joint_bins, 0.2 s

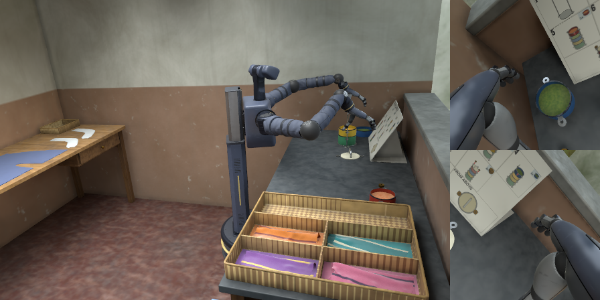R joints 100 61 -77 109 74 -85 48, 550 -278 1004, -1 0 -100, 100 -2 -1, 96, tips 15 -30 112, 21 123 113, 4 125 113, -13 125 110, -29 121 88. L joints 106 41 -99 63 93 -61 15, 714 296 980, -1 -3 -100, -99 15 0, 96, tips 15 28 114, 21 -121 114, 4 -122 115, -13 -123 111, -29 -118 91. Torso joints 560. Base. Camera -105 -2141 1630, -4 94 -34, 100 1 -8

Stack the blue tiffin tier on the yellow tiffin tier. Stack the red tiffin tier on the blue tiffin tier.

122 145 130 126 129 135 113 255 128 128 128 128 128 128 128 128 128 128 128 128 128 128 128 126 123 125 125 120 131 145 255 128 128 128 128 128 128 128 128 128 128 128 128 128 128 128 128 128 128 128
